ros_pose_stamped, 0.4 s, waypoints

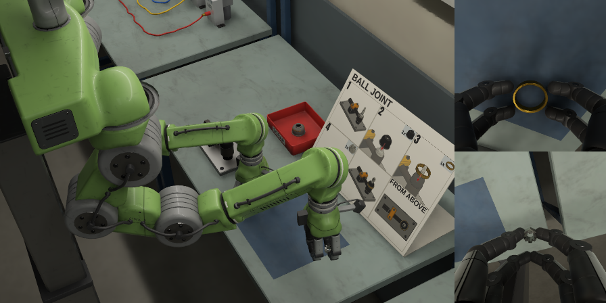R 416 -321 160, 0 0 -100, -26 -97 0, 11, tips 19 -13 146, 18 14 146, -18 5 145, -18 -5 145. L 422 29 0, 0 0 -100, -90 -43 0, 40, tips 19 28 131, 18 -28 130, -18 -27 130, -18 28 131. Base. Camera -70 -1061 1260, 27 69 -67, 90 -43 -8
right_pose: {position: {x: 0.4158, y: -0.3210, z: 0.1596}, orientation: {x: 0.992, y: -0.130, z: 0.001, w: 0.000}}
right_gripper: {position: 0.0110}
right_thumb: {thumb_x: 0.0191, thumb_y: -0.0132, thumb_z: 0.1457}
right_index: {index_x: 0.0184, index_y: 0.0139, index_z: 0.1461}
right_middle: {middle_x: -0.0184, middle_y: 0.0052, middle_z: 0.1449}
right_ring: {ring_x: -0.0184, ring_y: -0.0050, ring_z: 0.1450}
left_pose: {position: {x: 0.4217, y: 0.0293, z: 0.0004}, orientation: {x: 0.845, y: -0.535, z: -0.001, w: 0.001}}
left_gripper: {position: 0.0401}
left_thumb: {thumb_x: 0.0185, thumb_y: 0.0284, thumb_z: 0.1308}
left_index: {index_x: 0.0184, index_y: -0.0277, index_z: 0.1304}
left_middle: {middle_x: -0.0184, middle_y: -0.0273, middle_z: 0.1305}
left_ring: {ring_x: -0.0184, ring_y: 0.0279, ring_z: 0.1305}
base: {forward: 0.0000, left: 0.0000, turn_left: 0.000}

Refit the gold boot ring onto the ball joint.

right_pose: {position: {x: 0.4158, y: -0.3209, z: 0.1597}, orientation: {x: 0.992, y: -0.130, z: 0.002, w: 0.000}}
right_gripper: {position: 0.0000}
right_thumb: {thumb_x: 0.0190, thumb_y: 0.0018, thumb_z: 0.1387}
right_index: {index_x: 0.0174, index_y: -0.0101, index_z: 0.1341}
right_middle: {middle_x: -0.0184, middle_y: -0.0154, middle_z: 0.1331}
right_ring: {ring_x: -0.0184, ring_y: 0.0153, ring_z: 0.1334}
left_pose: {position: {x: 0.4222, y: 0.0296, z: -0.0018}, orientation: {x: 0.845, y: -0.535, z: -0.001, w: 0.001}}
left_gripper: {position: 0.0408}
left_thumb: {thumb_x: 0.0185, thumb_y: 0.0285, thumb_z: 0.1308}
left_index: {index_x: 0.0184, index_y: -0.0284, index_z: 0.1305}
left_middle: {middle_x: -0.0184, middle_y: -0.0281, middle_z: 0.1304}
left_ring: {ring_x: -0.0184, ring_y: 0.0281, ring_z: 0.1309}
base: {forward: 0.0001, left: 0.0000, turn_left: 0.000}
